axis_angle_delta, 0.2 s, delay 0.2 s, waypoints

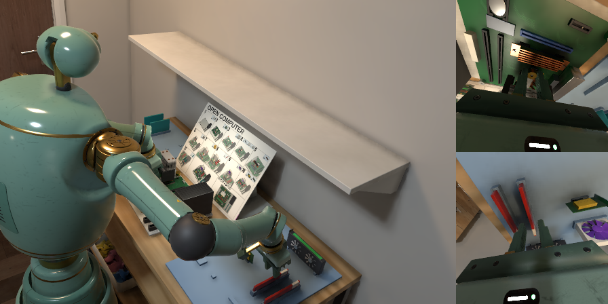R 348 -587 79, 26 -6 -96, 23 97 0, 25. L 398 -6 61, 29 -5 -96, 19 98 0, 18. Base. Camera -404 -942 964, 68 51 -53, 66 -75 11

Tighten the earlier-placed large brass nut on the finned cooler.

right position: 0.0 -0.1 0.1; rotation: 0.30 -0.87 -0.39 0.1
left position: -0.1 -0.1 0.0; rotation: 0.00 0.00 -1.00 2.5; gripper: 0.0
base: 0.0 0.0 0.0
